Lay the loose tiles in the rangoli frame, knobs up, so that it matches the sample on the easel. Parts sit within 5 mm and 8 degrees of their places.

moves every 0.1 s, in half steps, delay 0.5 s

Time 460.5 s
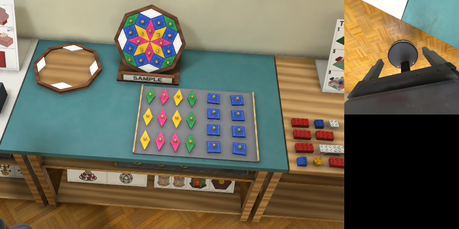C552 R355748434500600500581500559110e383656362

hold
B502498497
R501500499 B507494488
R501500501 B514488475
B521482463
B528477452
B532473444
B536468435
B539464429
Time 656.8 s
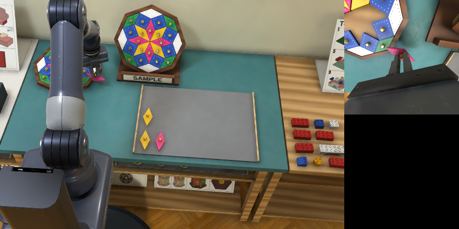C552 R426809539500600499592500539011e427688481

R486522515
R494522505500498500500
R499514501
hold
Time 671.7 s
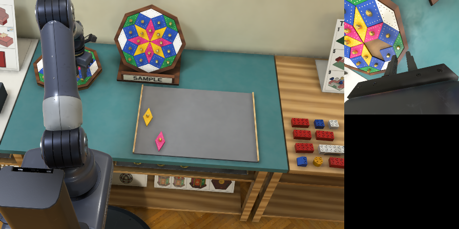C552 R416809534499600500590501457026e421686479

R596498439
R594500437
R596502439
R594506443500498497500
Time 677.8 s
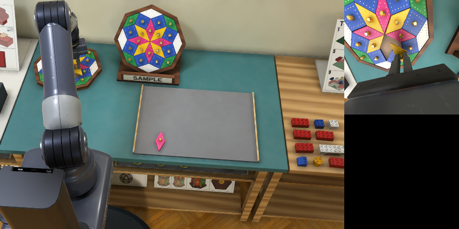C552 R405811549500600499595500532011e416696485

hold
hold
hold
hold
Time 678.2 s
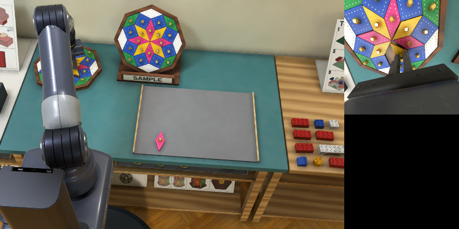C552 R402816552500600500593500536011e413701488

R503498497
hold
R503498497
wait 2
R500504500500502500500
R499508501500504500500
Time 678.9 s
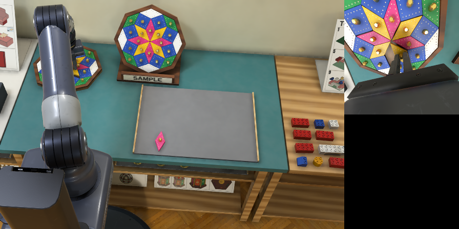C552 R402816552500600500593500536011e413702489

R500510500
R501508499
R503510497500502500500
R504510496500504500500
R504506499500504500500
hold
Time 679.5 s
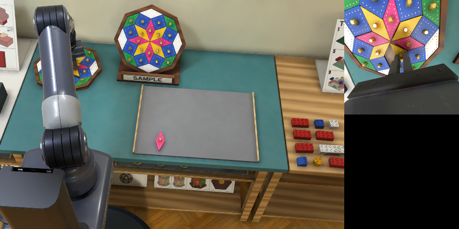C552 R402817552500600500594500534011e413703489

R501500499
hold
R501500499500500500514
R501500499500500500511
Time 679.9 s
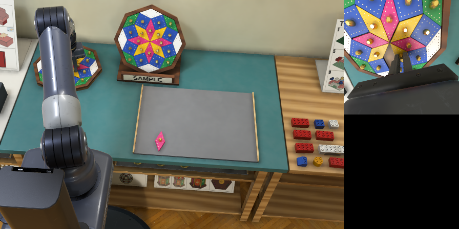C552 R402819552500600500595500533011e413704490

hold
hold
R500494497
R502482496
R503468495
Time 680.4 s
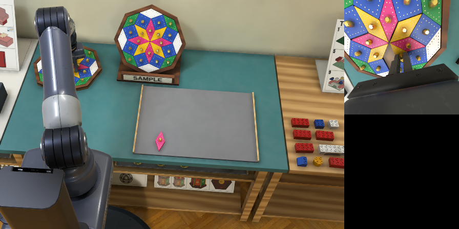C552 R402820552500600500595500532013e413704490

R512464489500502500500
R525466480500504500504
R540470464500508500500
R555474448500510500500
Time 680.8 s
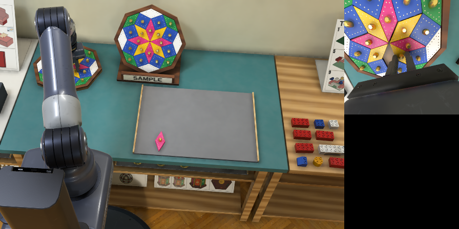C552 R403820552500600499595500532022e413704490

R572480433500510500500
R581488422500510500500
R581496422500510500500
R581500422500510500500
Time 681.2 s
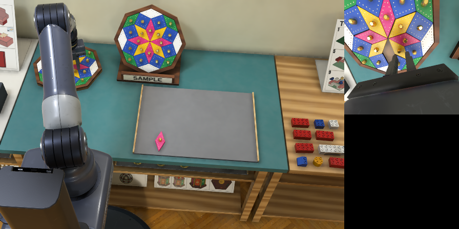C552 R405813550500600500595500530024e415698487

R582500424500510500500
R582500424500510500500
R584500423499510499500
R585498421499510499500
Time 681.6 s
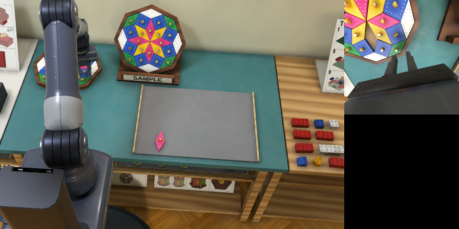C552 R419809536500600500597500523026e423687480

R584498420499510499500
R581498422500508500500
R581496422500508500500
R581496422499510499500
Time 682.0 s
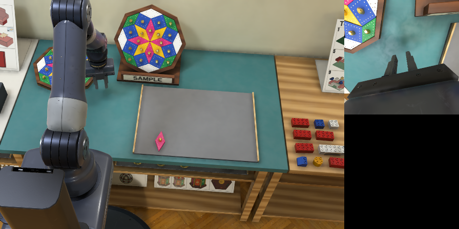C552 R437809520499600500599501515026e434680473

R581498422499510499500
R579502424499510499500
R581504422499510499500
R579506424499510499500
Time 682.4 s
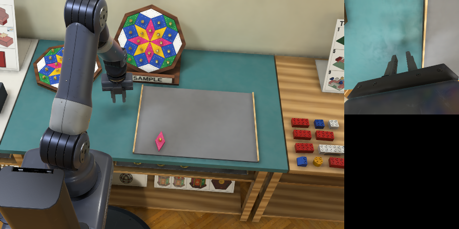C552 R454809505500600500600500509026e445675466

R573512429500510500500
R563520438500510500500
R546524456499508499500
R531524472499506499500
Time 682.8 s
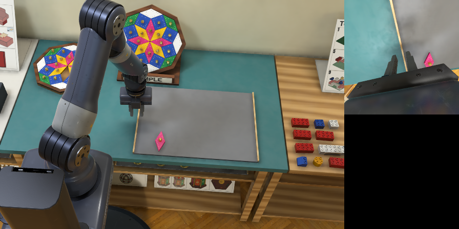C552 R471809488499600500600501502026e457672458

R516516485
hold
hold
hold
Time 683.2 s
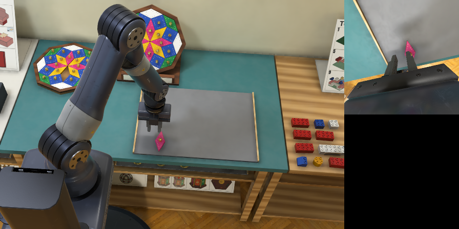C552 R489812471499600500600501493026e469674450

hold
hold
R497500503
hold
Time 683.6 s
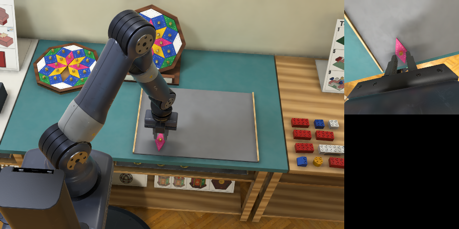C552 R494815467499600500600501491026e474676449

hold
hold
R500510497
R500520497
R499522499
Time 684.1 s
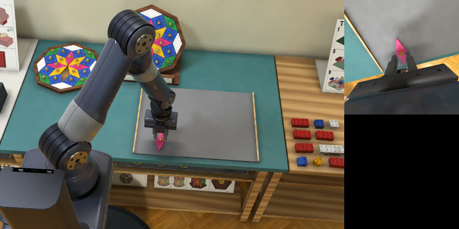C552 R494815467500600500600500491026e474676450

R500518500
R500512500
hold
hold
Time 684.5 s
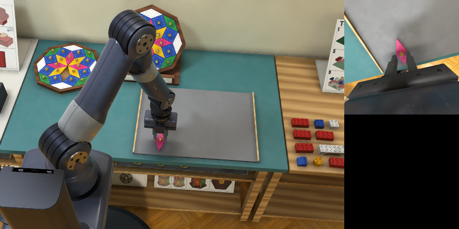C552 R493817467500600500600500491026e474677450

R499498499500500500474
hold
hold
hold
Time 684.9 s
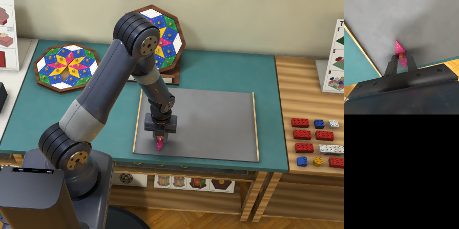C552 R494820467500600500600500491026e477680452

hold
hold
R500484500
R496468501
R487464506
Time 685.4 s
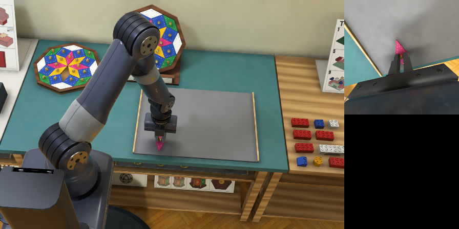C552 R493820467499600500600500491012e477680452

R476468516
R461472532
R445472546
R430480557500498500500
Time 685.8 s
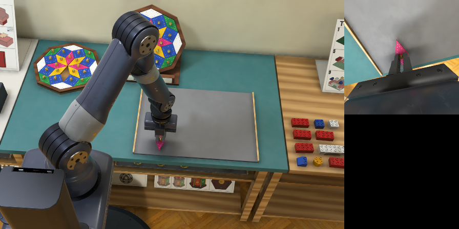C552 R494819467499600500600500491011e476679452

R421488562
R420494566
R420496569
R418498568
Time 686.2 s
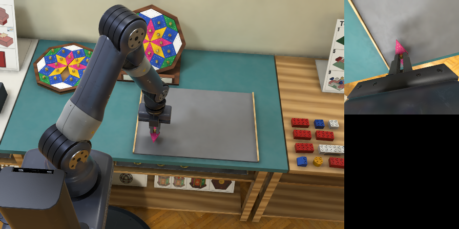C552 R487811473500600500600500491011e468673451

R420498566
R420498566501498501500
R418498568
R417498566
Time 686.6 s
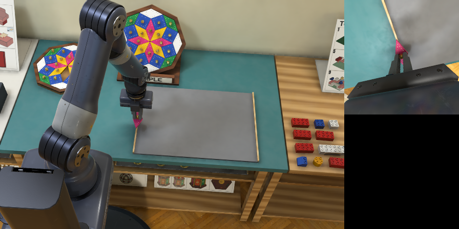C552 R470809486500600499600500491011e456672457

R419498562
R423500561
R426502561501498501500
R423502564
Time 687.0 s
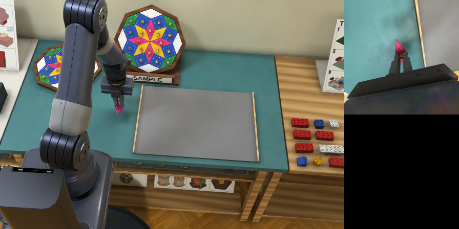C552 R454808499500600499600500492011e444673465

R421502568
R421502568
R421500568
R421500565
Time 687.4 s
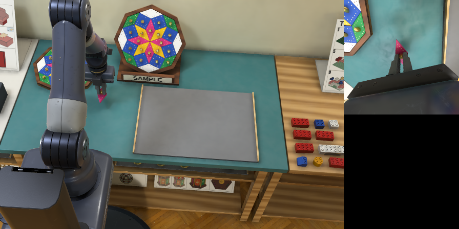C552 R434808515500600499600500492011e433677471

R423502564500498500500
R429504558
R436506552
R453512537
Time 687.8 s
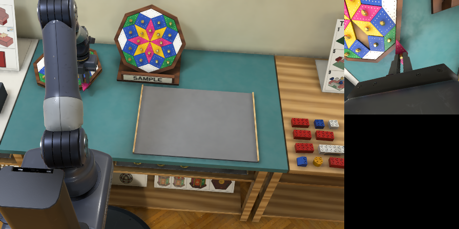C552 R417809530500600499600500493011e423683477

R470518524
R485522513
R494522505
R500514500
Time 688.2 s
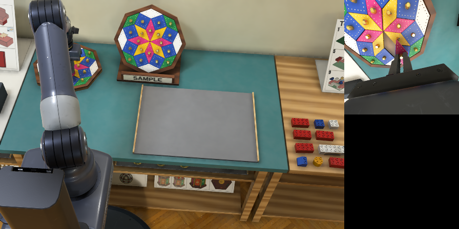C552 R400810544500600499600499494011e413692483

hold
R501498499
hold
hold
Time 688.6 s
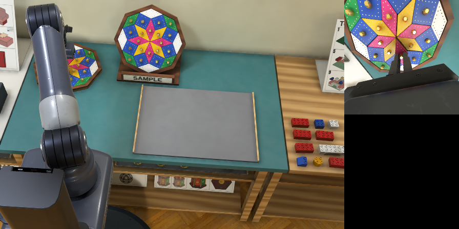C552 R394813549500600499600500494011e409700486

hold
R503498497
R504498496
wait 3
R501502499
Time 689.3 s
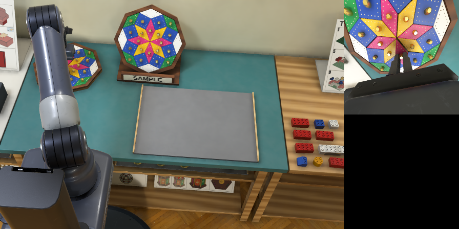C552 R394816549500600499600500494011e409701487

R500506500
R500510500
R500512500501498501500
R500512497
R500510494500496500500
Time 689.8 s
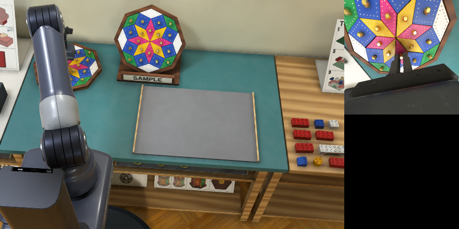C552 R394816549500600499600500494011e409701487

hold
hold
R501500499500500500514
R501500499500500500511
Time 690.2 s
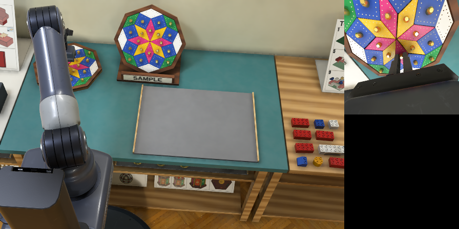C552 R394818549500600500600500495011e409703488

hold
hold
R501496499
R501482499
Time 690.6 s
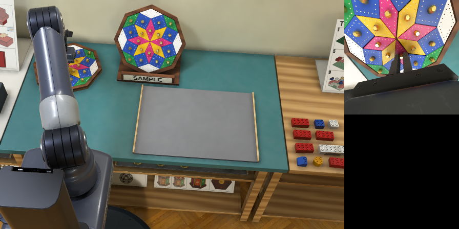C552 R394819549500600499600500496011e408703488

R500466497501500501529
R499452490
R500444479500500500500
R498434467
R496428453
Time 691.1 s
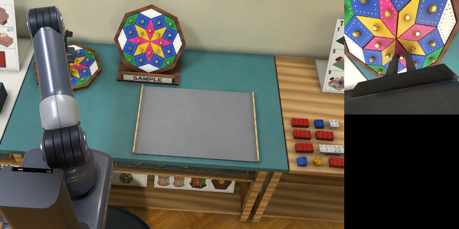C552 R394819549500600499600500496022e408703488

R492430434
R489434421
R489444413
R491454412
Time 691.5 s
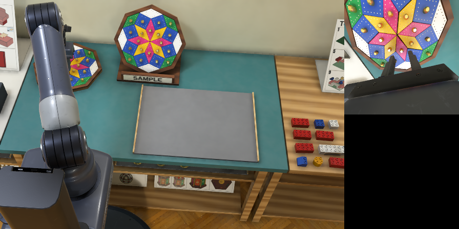C552 R393810547500600500600500496043e409696484

R490464420
R491472433
R491482451
R496490469
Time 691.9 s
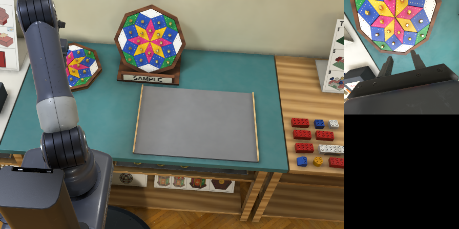C552 R392797536500600500600500496051e409681472

R499496484
hold
hold
hold
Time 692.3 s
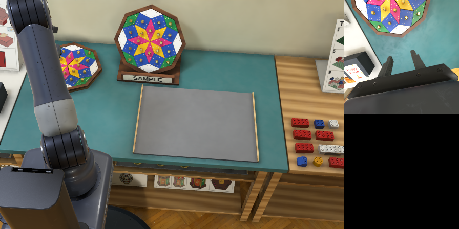C552 R389787517500600500600500496051e410670459

hold
hold
hold
hold
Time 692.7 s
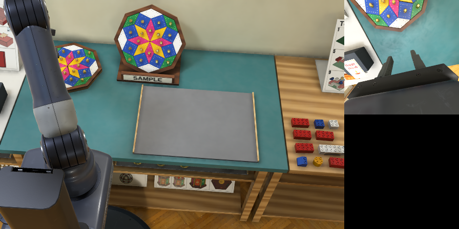C552 R389786513500600500600500496051e410668456

hold
hold
hold
hold
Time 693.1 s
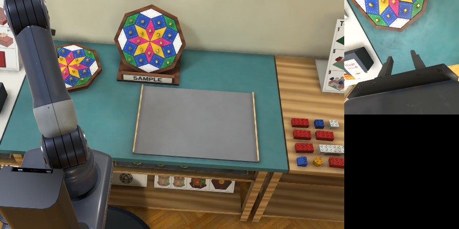C552 R389786513500600500600500496051e410668457

hold
hold
hold
hold
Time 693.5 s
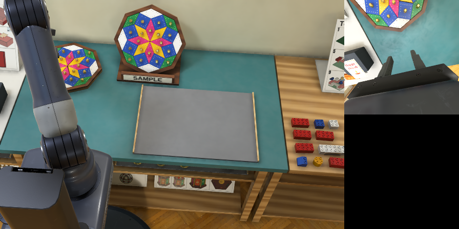C552 R389786513500600500600500496051e410668457

done
